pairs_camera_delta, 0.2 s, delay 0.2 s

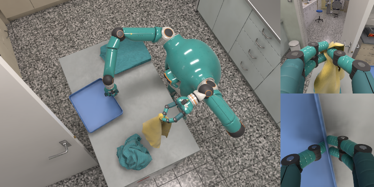R -205 7 1921, 1 40 92, 91 -39 16, 0, tips 0 -7 143, 12 6 144, -12 9 145. L 118 118 1272, -84 55 5, -50 -79 35, 0, tips 0 8 146, 12 -6 148, -12 -6 147. Base. Camera 1794, -1 -40 -92

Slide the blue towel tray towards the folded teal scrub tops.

R: position x=-4 y=-7 z=+5 rotation rx=+0.4 ry=+0.6 rz=+2.2 thumb thumb_x=+0 thumb_y=+18 thumb_z=-11 index index_x=+0 index_y=-13 index_z=-7 middle middle_x=+0 middle_y=-17 middle_z=-8 | L: position x=+0 y=+0 z=+0 grip=+1 thumb thumb_x=+0 thumb_y=-19 thumb_z=-10 index index_x=+0 index_y=+15 index_z=-7 middle middle_x=+0 middle_y=+13 middle_z=-6
